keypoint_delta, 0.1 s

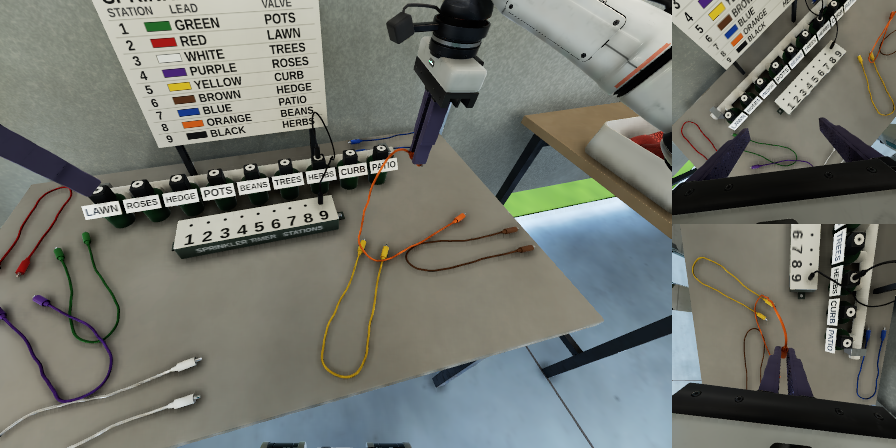R 151 298 419, -4 100 0, -10 -1 99, 11. L -367 222 281, 15 94 31, 90 0 -44, 128. Base. Head 0 50. Camera 499, 0 76 64, 100 0 0

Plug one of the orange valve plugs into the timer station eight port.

R483502491465496519477496496 L500500500 E501500
